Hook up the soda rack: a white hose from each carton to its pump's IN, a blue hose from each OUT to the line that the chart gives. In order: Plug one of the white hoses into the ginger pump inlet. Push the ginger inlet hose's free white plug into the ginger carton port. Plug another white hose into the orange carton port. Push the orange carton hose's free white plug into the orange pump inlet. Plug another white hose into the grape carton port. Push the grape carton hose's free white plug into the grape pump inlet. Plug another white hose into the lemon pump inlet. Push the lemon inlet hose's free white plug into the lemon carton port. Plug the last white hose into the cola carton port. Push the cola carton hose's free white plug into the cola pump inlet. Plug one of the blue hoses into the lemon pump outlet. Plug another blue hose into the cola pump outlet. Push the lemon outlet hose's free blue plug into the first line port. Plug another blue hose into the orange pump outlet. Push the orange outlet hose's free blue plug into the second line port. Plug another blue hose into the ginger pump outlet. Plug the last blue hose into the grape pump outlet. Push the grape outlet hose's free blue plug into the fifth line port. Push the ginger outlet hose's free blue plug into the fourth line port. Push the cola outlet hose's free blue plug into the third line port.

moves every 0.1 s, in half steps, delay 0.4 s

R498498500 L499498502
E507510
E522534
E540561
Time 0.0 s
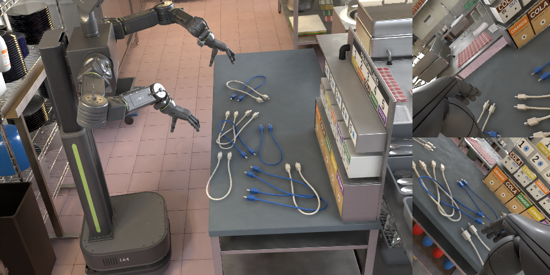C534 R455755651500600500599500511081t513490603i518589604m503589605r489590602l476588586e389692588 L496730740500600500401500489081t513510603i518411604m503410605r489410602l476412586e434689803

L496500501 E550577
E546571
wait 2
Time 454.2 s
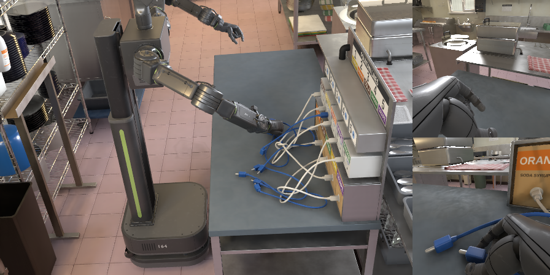C534 R548792696495572569600500508011t514522605i513555606m506536563r491534556l482533551e481713632 L519739820540576450422500437017t513481604i513440605m505463562r492466556l482467550e420682860

Rt500518493i503484493m500500498r500500498l500500498
Rt501528488i505475487m500500497l501500498
Rt501530487i505473486r500500498l501500498
Rt500522492i504480491m500500497r500500498l501500498
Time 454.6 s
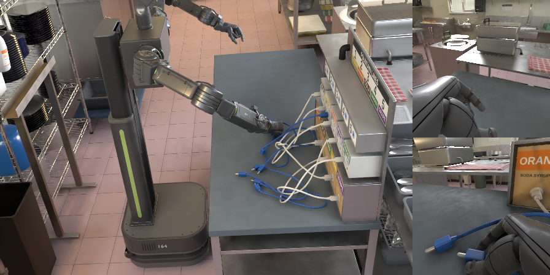C534 R548792696495572569600500508007t515523606i513550606m506536563r491534556l482533551e481713632 L519739820540576450422500437017t513481604i513440605m505463562r492466556l482467550e420682860

Rm500500497r500500498
Rt499521492i503481491r500500498l500500498
Rm500500497r500500498l500500498
Rr500500498
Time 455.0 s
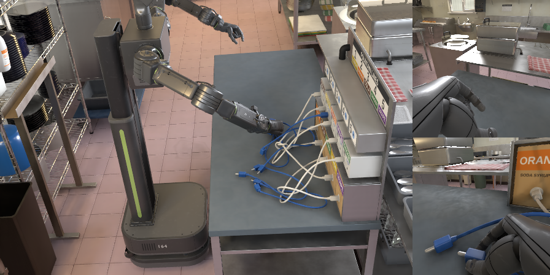C534 R548792696495572569600500508005t515525605i513549605m506536560r491534554l482533548e481713632 L519739820540576450422500437017t513481604i513440605m505463562r492466556l482467550e420682860

Rt500523491i499479490m500500497r500500498l500501498
Rt502526490i499477489r500501498
Rt503528488i500475487m500501498r500501498l500501498
Rt503530487i504473485r500501498
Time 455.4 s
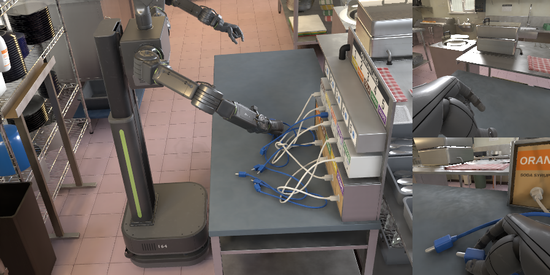C534 R548792696495572569600500508005t515525605i518549606m506537557r491534551l482533546e481713632 L519739820540576450422500437017t513481604i513440605m505463562r492466556l482467550e420682860

Rm500501499l500501499
Rr500501499
R498486498
R498466498
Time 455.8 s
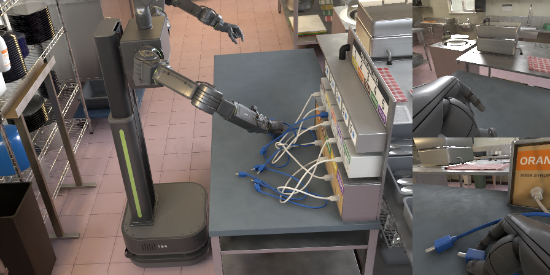C534 R548792696495572569600500508005t514526605i513549605m506537554r492535549l482534544e481713632 L519739820540576450422500437017t513481604i513440605m505463562r492466556l482467550e420682860

R496446496502504500500t501525490i504477489r500501499
R493432495502510504500t501517494i503485494m500500499
R487432491503520508500t500515495i502486495
R485438490505526511500t501518494i502483493
